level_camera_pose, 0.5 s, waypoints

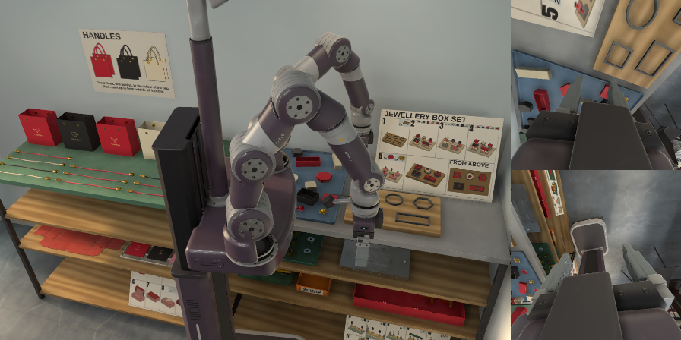R 220 871 893, 0 100 0, -15 0 -99, 94. L 319 980 1453, 0 100 -1, -11 -1 -99, 47. Base. Camera 1122, -3 57 82, 100 6 0
R555718473500600500485500401094 L580745613500600499489499401047 B500500500

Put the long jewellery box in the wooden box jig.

L550759649500600500492500400047
